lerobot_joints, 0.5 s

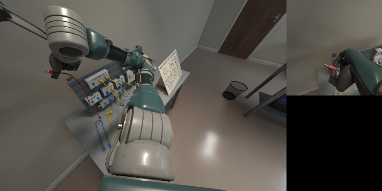R joints 16 80 30 139 66 -110 111, 398 -347 1240, 57 23 -79, 38 -93 0, 3, tips 18 34 106, 19 59 109, 6 45 63, -10 43 56, -22 42 51. Torso joints 731. Base. Head -85 48. Camera 58 -84 1451, 6 -66 -74, -100 -9 0
{"j1.pos": 16.0, "j2.pos": 79.9, "j3.pos": 29.9, "j4.pos": 139.4, "j5.pos": 66.2, "j6.pos": -109.9, "j7.pos": 111.5, "grip.pos": 3, "thumb_x.pos": 18.4, "thumb_y.pos": 33.7, "thumb_z.pos": 106.0, "index_x.pos": 18.8, "index_y.pos": 58.6, "index_z.pos": 108.7, "middle_x.pos": 6.2, "middle_y.pos": 44.6, "middle_z.pos": 62.7, "ring_x.pos": -10.3, "ring_y.pos": 43.3, "ring_z.pos": 55.8, "little_x.pos": -22.1, "little_y.pos": 41.8, "little_z.pos": 50.8, "t1.pos": 731.0, "forward.pos": 0.0, "left.pos": 0.0, "turn_left.pos": 0.0, "pan.pos": -85.0, "tilt.pos": 47.9}

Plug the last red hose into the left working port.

{"j1.pos": 16.3, "j2.pos": 80.1, "j3.pos": 30.1, "j4.pos": 139.6, "j5.pos": 66.7, "j6.pos": -110.2, "j7.pos": 111.7, "grip.pos": 0, "thumb_x.pos": 19.0, "thumb_y.pos": 38.9, "thumb_z.pos": 103.3, "index_x.pos": 19.4, "index_y.pos": 53.6, "index_z.pos": 106.6, "middle_x.pos": 6.2, "middle_y.pos": 44.4, "middle_z.pos": 62.5, "ring_x.pos": -10.4, "ring_y.pos": 43.6, "ring_z.pos": 55.7, "little_x.pos": -21.7, "little_y.pos": 41.8, "little_z.pos": 50.7, "t1.pos": 731.0, "forward.pos": -31.1, "left.pos": 13.5, "turn_left.pos": -8.3, "pan.pos": -84.9, "tilt.pos": 47.9}
